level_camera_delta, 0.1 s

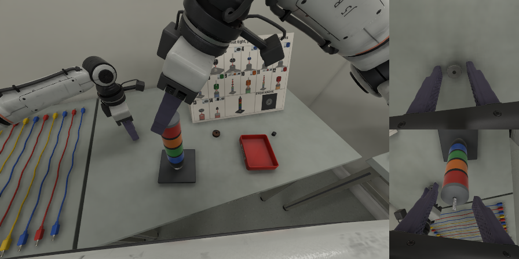R -61 225 217, -43 90 10, -23 -1 -97, 68. L -242 468 351, 0 100 0, 50 0 -87, 45. Base. Head -5 52. Camera 482, 0 79 61, 100 0 0

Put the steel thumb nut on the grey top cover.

R500500500500500500500 L499500499500500500495 E501500
